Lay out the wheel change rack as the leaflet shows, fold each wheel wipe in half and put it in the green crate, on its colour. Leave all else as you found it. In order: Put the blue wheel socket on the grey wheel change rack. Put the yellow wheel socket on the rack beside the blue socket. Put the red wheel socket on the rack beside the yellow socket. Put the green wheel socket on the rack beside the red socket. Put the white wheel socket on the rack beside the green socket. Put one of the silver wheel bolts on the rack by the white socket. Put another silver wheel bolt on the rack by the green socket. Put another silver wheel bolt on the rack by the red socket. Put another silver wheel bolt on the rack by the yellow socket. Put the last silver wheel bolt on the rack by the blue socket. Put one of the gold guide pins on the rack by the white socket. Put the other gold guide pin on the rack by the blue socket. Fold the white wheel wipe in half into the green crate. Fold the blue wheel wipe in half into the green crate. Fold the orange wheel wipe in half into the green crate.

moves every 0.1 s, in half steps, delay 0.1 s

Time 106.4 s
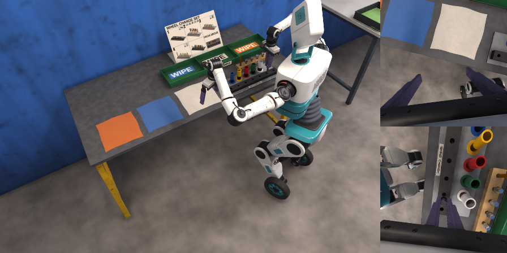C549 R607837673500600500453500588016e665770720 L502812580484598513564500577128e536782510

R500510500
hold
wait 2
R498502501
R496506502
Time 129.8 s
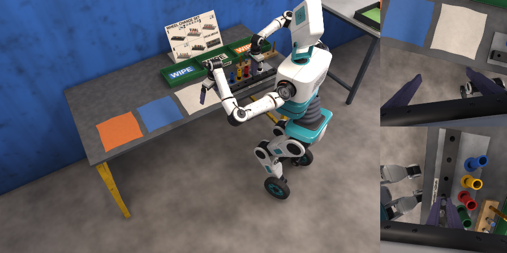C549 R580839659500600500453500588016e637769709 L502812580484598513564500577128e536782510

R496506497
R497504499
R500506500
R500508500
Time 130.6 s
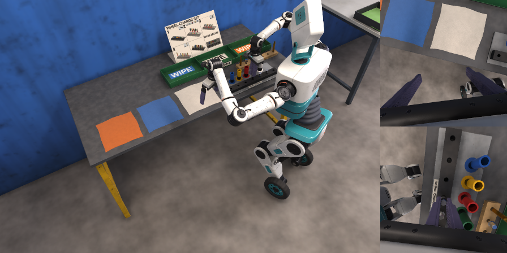C549 R580842659500600500453500588016e636770709 L502812580484598513564500577128e536782510

R500498500
hold
hold
hold
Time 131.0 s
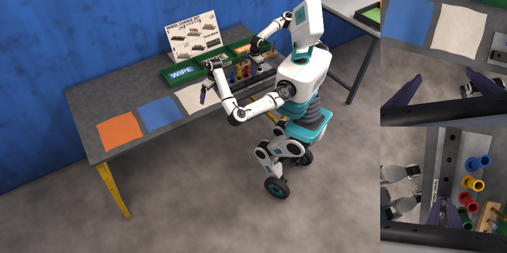C549 R580842659500600500453500588016e636771709 L502812580484598513564500577128e536782510

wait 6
R500504500
R500506500
R500510500
R500510500
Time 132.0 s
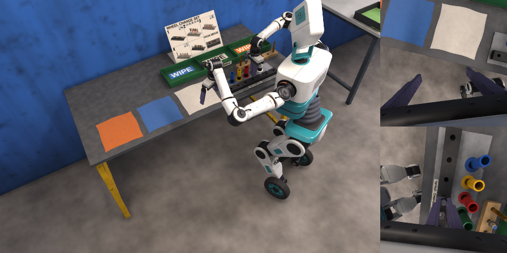C549 R580842659500600500453500588016e636771709 L502812580484598513564500577128e536782510

R500508500
R500508500
R500510500
R500510500
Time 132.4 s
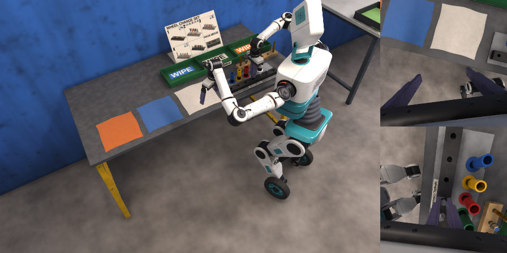C549 R580844659500600500453500588016e636772709 L502812580484598513564500577128e536782510

R499510498
R500508500
R500506500
R500506500
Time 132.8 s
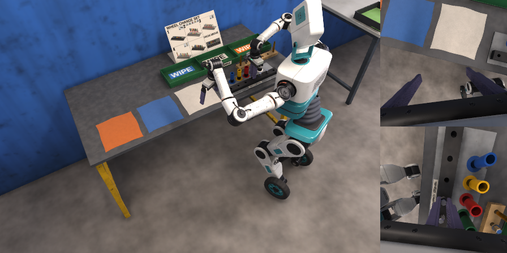C549 R580847659500600500453500588016e635773709 L502812580484598513564500577128e536782510

R500504500
hold
hold
R500504500500500500517
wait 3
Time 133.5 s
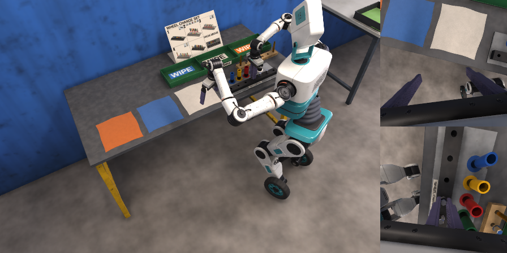C549 R580847659500600500453500588016e635773709 L502812580484598513564500577128e536782510

hold
hold
hold
hold
R500486500
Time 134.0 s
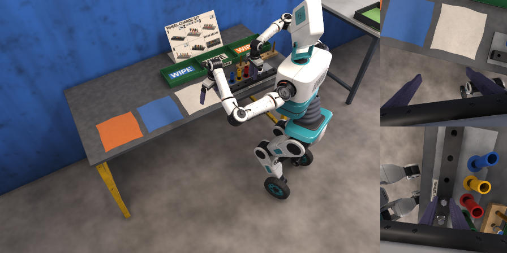C549 R580848659500600500453500588033e635774709 L502812580484598513564500577128e536782510

R500470500
R500452500
R500440500
R500432504
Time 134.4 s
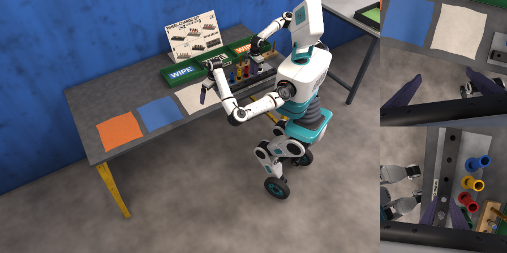C549 R580840659500600500453500588033e636771709 L502812580484598513564500577128e536782510

R500432513
R501448538
R505468563
R509486579
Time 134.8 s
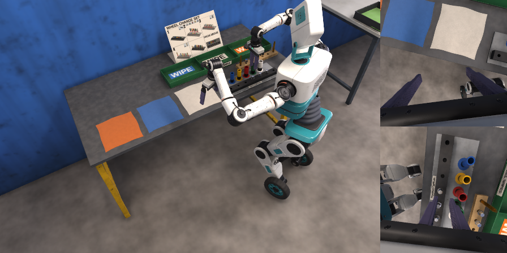C549 R580827665500600500453500588033e639766709 L502812580484598513564500577128e536782510

R511494584
R511500584e543508523
R509500583e540506518
R509500583
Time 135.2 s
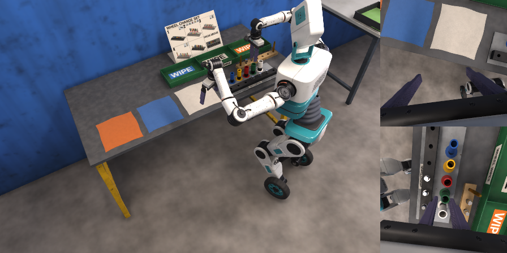C549 R582826684500600500453500588033e649768714 L502812580484598513564500577128e536782510

R511502584
R511502584
R508504581
R507512575
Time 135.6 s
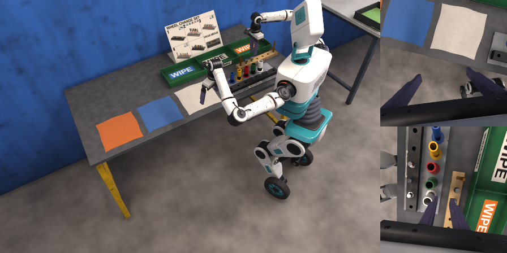C549 R584826702500600500453500588033e656770718 L502812580484598513564500577128e536782510

R507524566
R505540545
R501550524
R499550507501498502500
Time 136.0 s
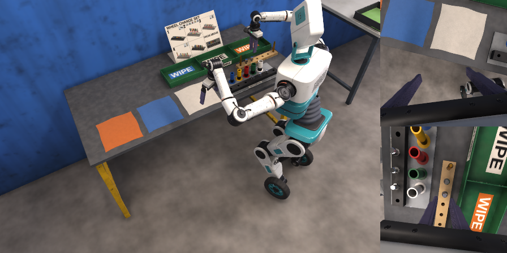C549 R586833714500600500453500588033e659774720 L502812580484598513564500577128e536782510

R498540501
R498530501
R498520501
R499510498
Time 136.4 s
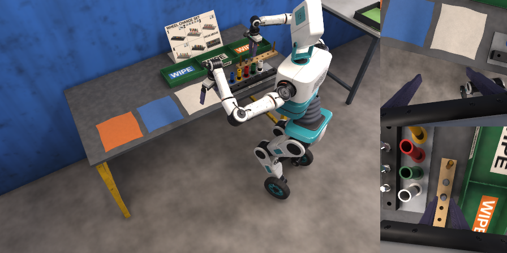C549 R585841715500600500452500588033e660779721 L502812580484598513564500577128e536782510

hold
R500500500
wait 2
R500508500
R500516500
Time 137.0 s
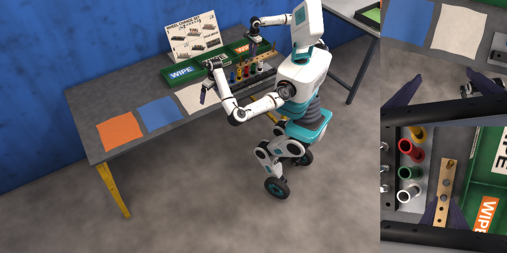C549 R585842715500600500452500588033e660779721 L502812580484598513564500577128e536782510

R501520502
R500522500e500502500
R500520500
R500514500
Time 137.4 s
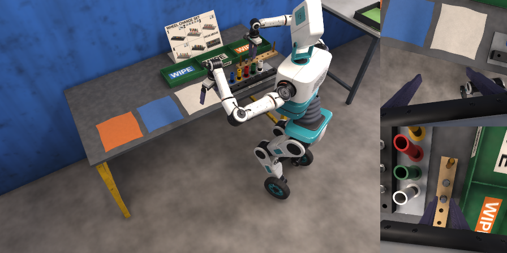C549 R585846715500600500453500588033e660780721 L502812580484598513564500577128e536782510

R500510500
R500506500
hold
hold
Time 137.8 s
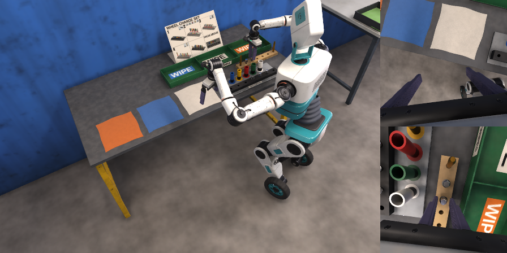C549 R585848715500600500452500588033e660781721 L502812580484598513564500577128e536782510

R500500500500500500467
hold
hold
hold
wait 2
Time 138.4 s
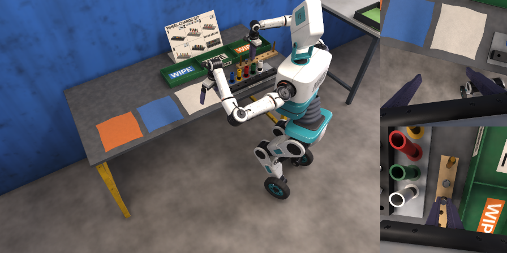C549 R585848715500600500452500588016e660781721 L502812580484598513564500577128e536782510

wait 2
R500492500
R500482500
R498470501
R497460499
R497442499
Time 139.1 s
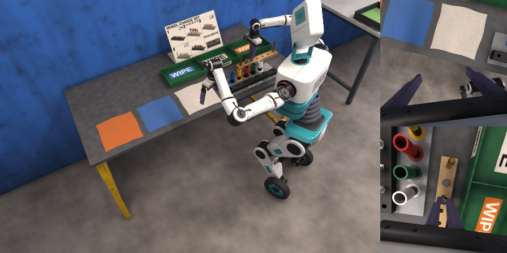C549 R585845715500600500452500588016e660780721 L502812580484598513564500577128e536782510

R499426498
R500416496
R497418486
R489438461
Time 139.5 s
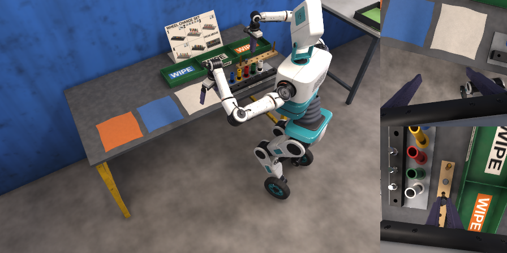C549 R585829715499600500452500588016e659774720 L502812580484598513564500577128e536782510

R481464436
R475484421e467476483
R474496417
R474500414
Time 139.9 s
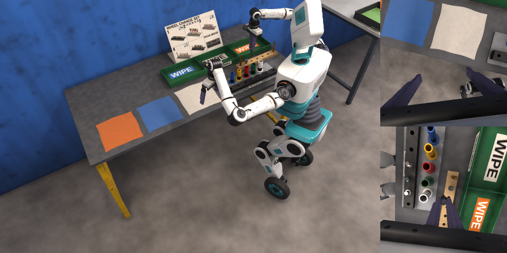C549 R581820702500600501452499588016e653768716 L502812580484598513564500577128e536782510

R474500414
R474500414
R473502415498502501500
R473502415
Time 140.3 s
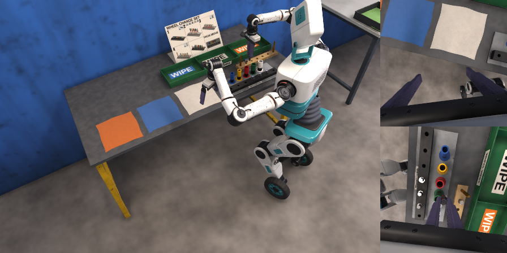C549 R575820683500600500452500588016e644765711 L502812580484598513564500577128e536782510

R475500416
R475500416
R476506418e454486458
R480522434500500500500
